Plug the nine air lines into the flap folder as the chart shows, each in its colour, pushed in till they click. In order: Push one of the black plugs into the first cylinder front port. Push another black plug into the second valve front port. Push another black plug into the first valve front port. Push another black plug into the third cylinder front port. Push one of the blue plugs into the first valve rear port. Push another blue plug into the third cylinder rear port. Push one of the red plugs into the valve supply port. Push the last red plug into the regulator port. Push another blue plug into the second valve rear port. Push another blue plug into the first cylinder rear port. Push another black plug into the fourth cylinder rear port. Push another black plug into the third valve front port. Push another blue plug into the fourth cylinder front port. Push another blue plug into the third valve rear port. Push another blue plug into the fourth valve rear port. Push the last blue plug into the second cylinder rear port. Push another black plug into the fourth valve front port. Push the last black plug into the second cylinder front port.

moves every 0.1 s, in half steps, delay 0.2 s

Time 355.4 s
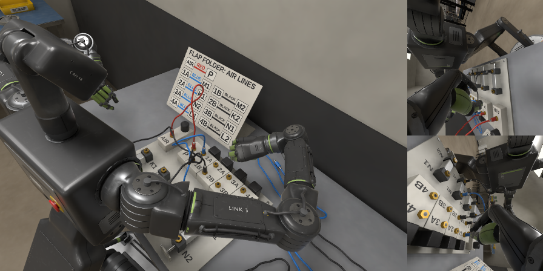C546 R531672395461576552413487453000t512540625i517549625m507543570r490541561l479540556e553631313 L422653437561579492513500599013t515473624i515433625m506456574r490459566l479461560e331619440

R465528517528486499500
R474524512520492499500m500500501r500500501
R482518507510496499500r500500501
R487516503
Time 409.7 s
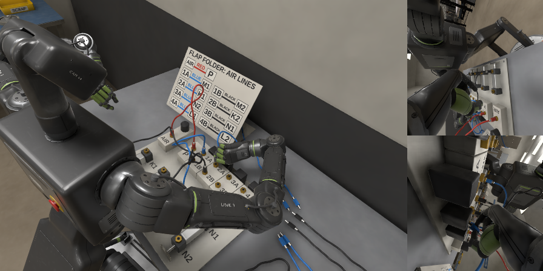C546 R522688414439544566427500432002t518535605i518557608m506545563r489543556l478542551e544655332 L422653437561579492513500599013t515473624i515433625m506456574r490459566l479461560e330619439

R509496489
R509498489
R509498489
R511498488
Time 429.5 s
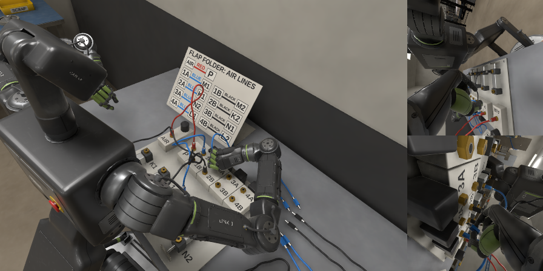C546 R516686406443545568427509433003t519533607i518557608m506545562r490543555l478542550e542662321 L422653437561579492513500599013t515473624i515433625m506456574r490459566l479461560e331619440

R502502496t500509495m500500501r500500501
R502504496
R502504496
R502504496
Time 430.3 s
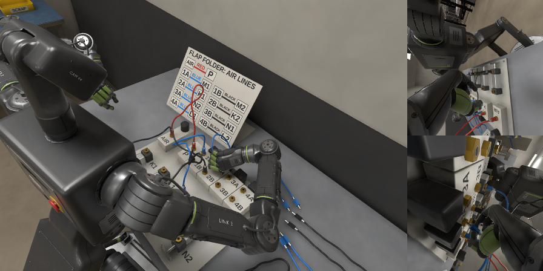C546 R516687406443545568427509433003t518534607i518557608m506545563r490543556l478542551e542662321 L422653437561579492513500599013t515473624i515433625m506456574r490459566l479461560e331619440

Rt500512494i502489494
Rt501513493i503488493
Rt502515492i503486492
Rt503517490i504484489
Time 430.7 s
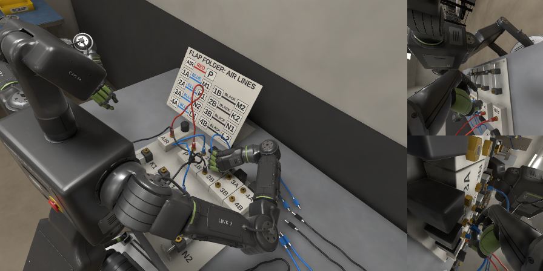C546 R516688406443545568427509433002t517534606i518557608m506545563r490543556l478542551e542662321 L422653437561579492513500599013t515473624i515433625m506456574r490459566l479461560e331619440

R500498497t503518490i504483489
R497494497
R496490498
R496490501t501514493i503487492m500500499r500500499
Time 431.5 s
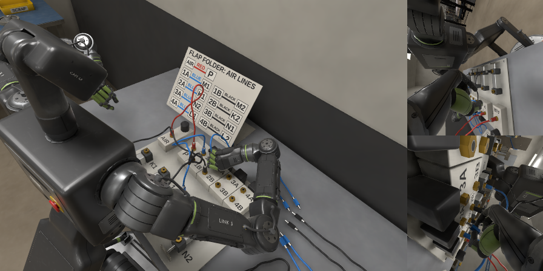C546 R515686407443545568427509433002t518534606i518557608m507545562r490543556l478542551e542662321 L422653437561579492513500599013t515473624i515433625m506456574r490459566l479461560e331619440

R502502496
R502504496
R502504496
R502504496
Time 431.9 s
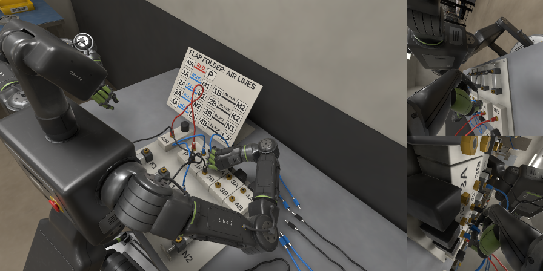C546 R515687407443545568427509433002t518534606i518557608m507545562r490543555l478542550e542662321 L422653437561579492513500599013t515473624i515433625m506456574r490459566l479461560e331619440

R503504495
R502504496
R502504496
Rt501510495i502490494m500500501
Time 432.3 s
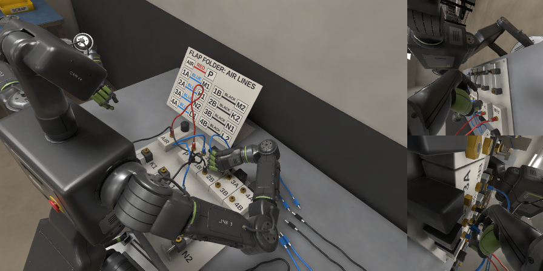C546 R516688406443545568427509433002t517534606i518557608m507545562r490543555l478542550e541663321 L422653437561579492513500599013t515473624i515433625m506456574r490459566l479461560e331619440

R500502497t502512494i502488493
Rt503514493i503486491
Rt503515492i503485490
R502504496t503517491i504483489
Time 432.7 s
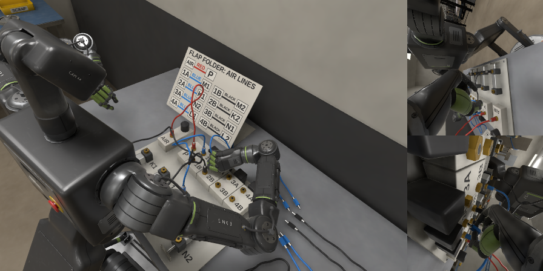C546 R516688406443545568427509433002t517534606i518557608m506545563r490543555l478542550e541663321 L422653437561579492513500599013t515473624i515433625m506456574r490459566l479461560e331619440

hold
R503504495498500501500
R505504493i504483489
R505504493498500501500
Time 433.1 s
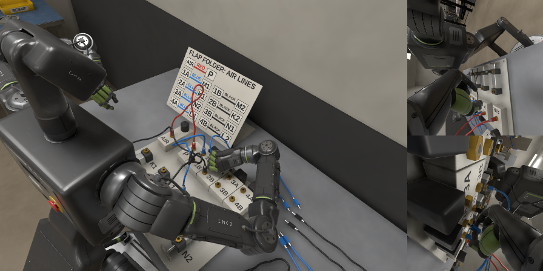C546 R516688406443545568427509433001t516535605i518557608m506545563r490543555l478542550e541663321 L422653437561579492513500599013t515473624i515433625m506456574r490459566l479461560e331619440

R506504492497500503500
hold
R508504493497500500500
R508504493497500500500e504492499
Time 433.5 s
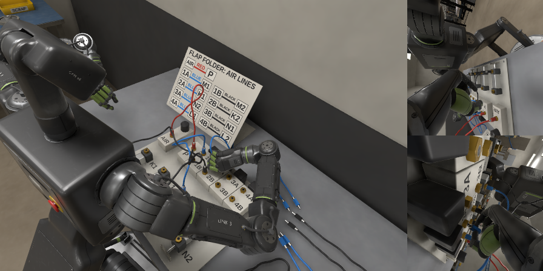C546 R516688406442545568427507432001t516535606i518557608m506545563r490543555l478542550e541663321 L422653437561579492513500599013t515473624i515433625m506456574r490459566l479461560e331619440

R506506492497500503500
R508506491
R509506492497500500500
R509506492496502501500
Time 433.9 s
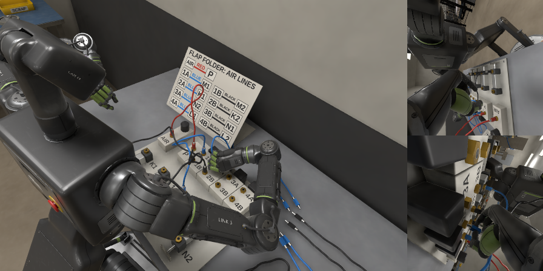C546 R516688405441546567427505432001t516535606i518557608m506545563r490543555l478542550e542662321 L422653437561579492513500599013t515473624i515433625m506456574r490459566l479461560e331619440

hold
R509506492
R509506492497500500500
hold
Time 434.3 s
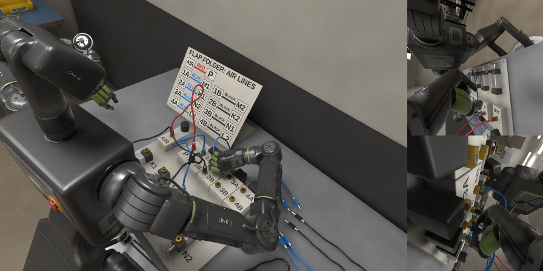C546 R517688405441546567426503433001t515535606i518557608m506545563r490543555l478542550e542662321 L422653437561579492513500599013t515473624i515433625m506456574r490459566l479461560e331619440

R506506495498500501500
hold
Rt506517491i504483488
hold
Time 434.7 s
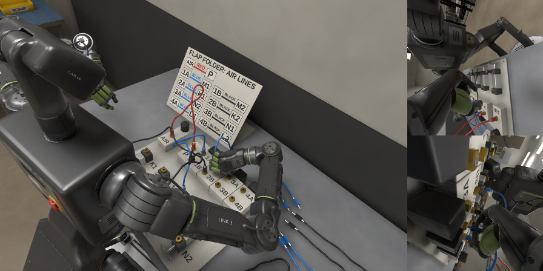C546 R517689405441546566426502432001t515535606i518557608m506545563r490543555l478542550e542662321 L422653437561579492513500599013t515473624i515433625m506456574r490459566l479461560e331619440

hold
R503502495499500498500
hold
hold
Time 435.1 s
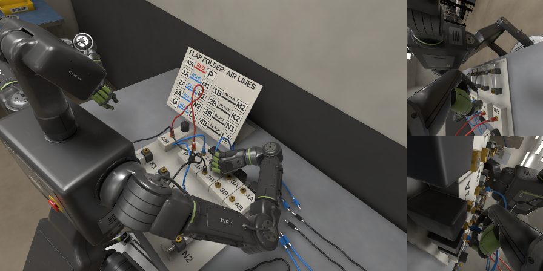C546 R518689405441546566426502433002t516535606i518557608m506545563r490543555l478542550e542662321 L422653437561579492513500599013t515473624i515433625m506456574r490459566l479461560e331619440

R503506495
R505510493
R505514493
R503516492
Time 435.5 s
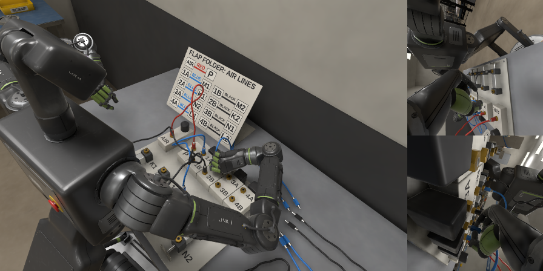C546 R518689405441546566426502432001t516535606i518557608m506545563r490543555l478542550e542662321 L422653437561579492513500599013t515473624i515433625m506456574r490459566l479461560e331619440

R503518492
R505518493
R503520495
R503516495
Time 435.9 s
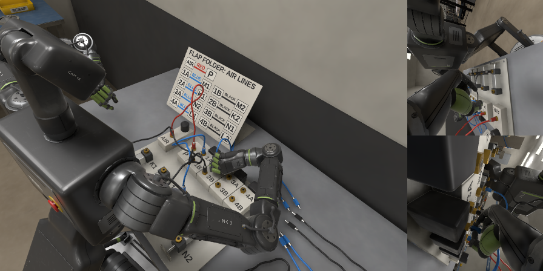C546 R518690404441546566426502432002t516535606i518557608m506545563r490543555l478542550e542662321 L422653437561579492513500599013t515473624i515433625m506456574r490459566l479461560e331619440

hold
hold
R503508495
R502502496
R500496497
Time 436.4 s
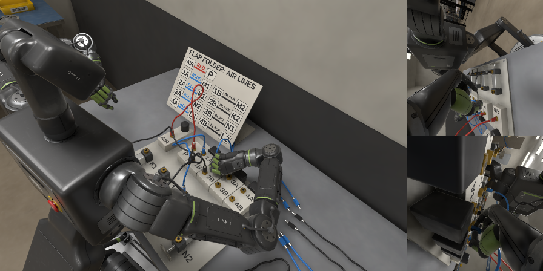C546 R518691404441546566426502432002t516535606i518557608m506545563r490543555l478542550e541662321 L422653437561579492513500599013t515473624i515433625m506456574r490459566l479461560e331619440

R500492497
R500492497
hold
hold
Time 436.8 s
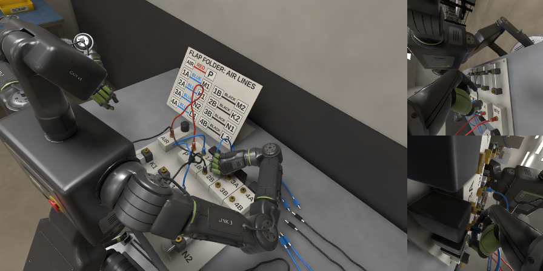C546 R518690404441547566426502432002t518535606i518557608m506545563r490543555l478542550e542662321 L422653437561579492513500599013t515473624i515433625m506456574r490459566l479461560e331619440

R502496496t503513494i503487492
R502498496t501505498i501495498
Rt500499500i500501500
R500498494t500497501i500503500
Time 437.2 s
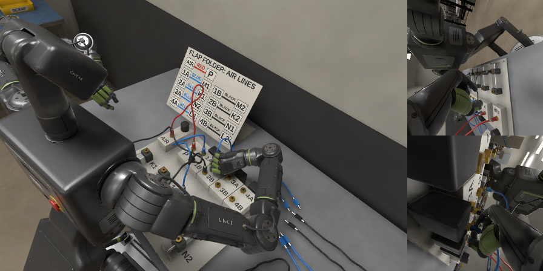C546 R518690404441547566426502432002t518534606i518557608m506545563r490543555l478542550e542662321 L422653437561579492513500599013t515473624i515433625m506456574r490459566l479461560e331619439

R510492487t500495501i499505499
R520482477t500499499i500503499m500499503r500499502l500499501
R530472474496504498500t499496500i499506500m500499505
R539466475492508497500t499498499m500500506r500498506l501498505
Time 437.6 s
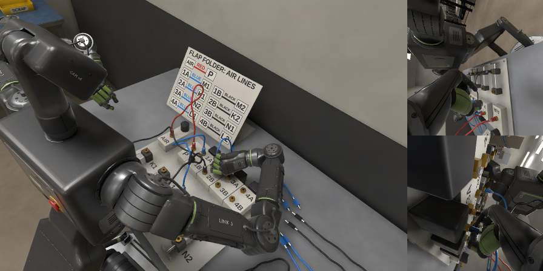C546 R519689403441547566426502433008t518530608i518561608m506545563r490543555l478542550e542662320 L422653437561579492513500599013t515473624i515433625m506456574r490459566l479461560e331619439

R547464478490512495500m500500506r500499504l501499504
R556466479490516495500m500499505l500500505e517466477
R565470481488522495500m500499504r500498504l501500504
R572474486489526493500i500501499m500499503l501499504
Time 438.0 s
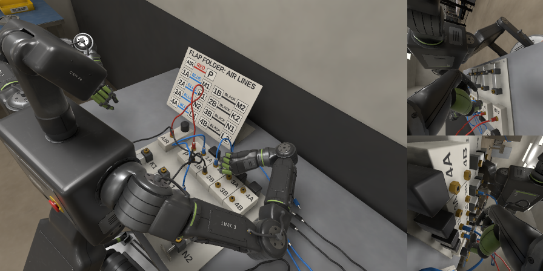C546 R529682398447552567422500438012t517528606i517566608m506544570r490541561l478540555e544657316 L422653437561579492513500599013t515473624i515433625m506456574r490459566l479461560e331619440

R575478486492528494500
R570480487492526494500r500500502
R542486490495516497500
R513494497
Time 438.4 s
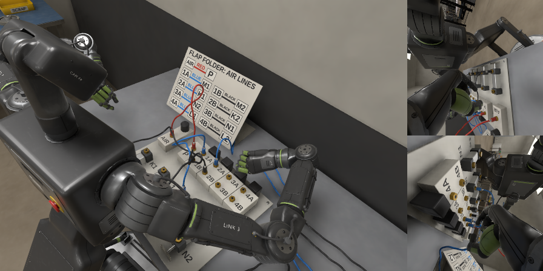C546 R547677395465561572410500456012t517528606i517567607m506543574r490539565l479539559e548650311 L422653437561579492513500599013t515473624i515433625m506456574r490459566l479461560e331619440

Rr500501501
hold
hold
hold
Rt500499501i499501502
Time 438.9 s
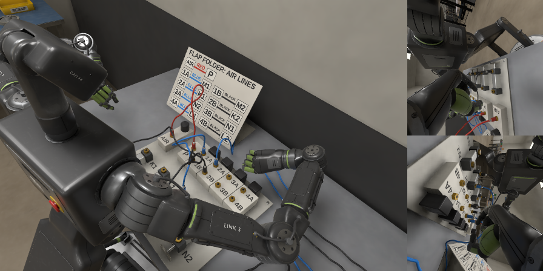C546 R549677394467561572409500458012t517528606i517567607m506543574r490540566l479539559e548649311 L422653437561579492513500599013t515473624i515433625m506456574r490459566l479461560e331619440

Rt501493509i498509511
Rt500481516i497523517
Rt499468516i498531514
Rt499469508i500525505
Rt499479501
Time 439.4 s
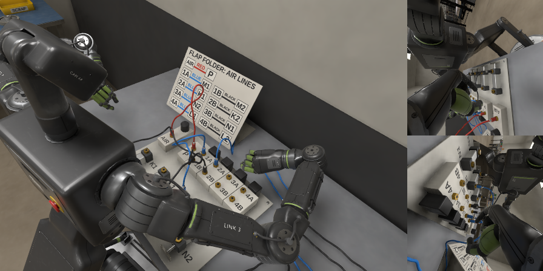C546 R549677394467561572409500458033t518515619i514584623m506543574r490540566l479539559e548649311 L422653437561579492513500599013t515473624i515433625m506456574r490459566l479461560e331619440

Rt498490498i501507498
hold
hold
hold
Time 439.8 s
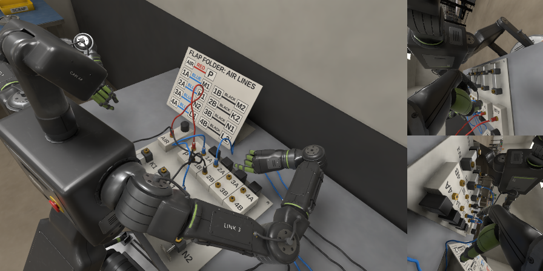C546 R549677394467561572409500458072t515488623i515606624m506543574r490540566l479539559e548649311 L422653437561579492513500599013t515473624i515433625m506456574r490459566l479461560e331619440

R488514532490510506500t500511502i500489502
R475532566482520513500t500512502i500483502
R470540579480522517500t500515501i500483501
R472538574482520516500t500510500i500488500e490518556
R473534557489512509500t500509499i500488500
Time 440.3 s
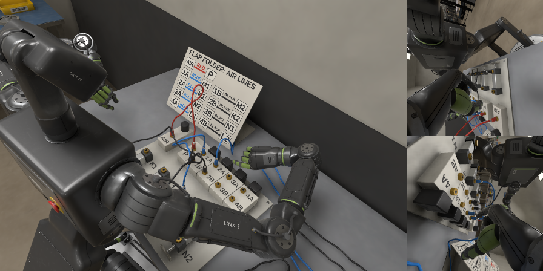C546 R547681401469564570407493465059t515496625i515596625m506543574r490540566l479539559e547652316 L422653437561579493513500599013t515473624i515433625m506456574r490459566l479461560e331619440

R476532539t500511499i500487500
R478534532500502500500t500511500i500488500
R479532528t500512500i500488500
R486520517t500510500i500495500
